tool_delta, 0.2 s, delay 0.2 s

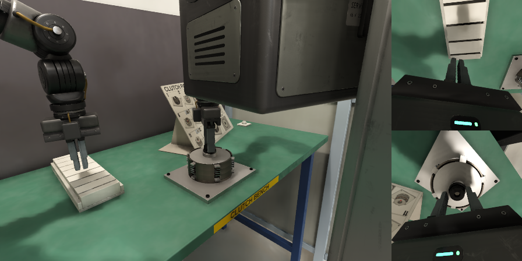R 31 225 590, 0 100 0, 12 0 -99, 43. L -291 216 468, 0 100 0, 90 0 43, 6. Base. Camera 328, -1 29 96, 100 4 0

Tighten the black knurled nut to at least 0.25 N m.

R501501501500500402500 L500500500500500500502 B500500500
